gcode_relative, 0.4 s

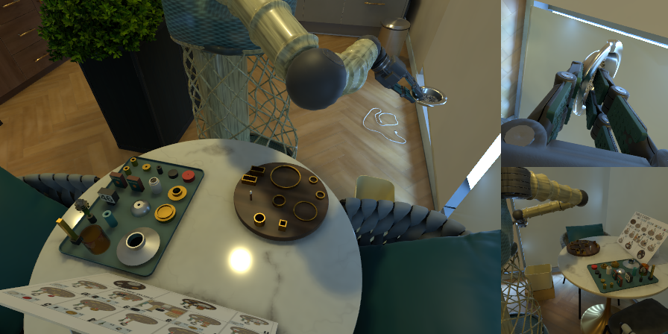R 659 49 877, 77 28 -58, 54 20 82, 16. Camera 693 -969 1431, -40 56 -72, 83 56 -3

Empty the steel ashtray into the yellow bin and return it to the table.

G91 G1 X10.9 Y-62.8 Z0.0 A0.0 B0.0 C-5.5 S8.1
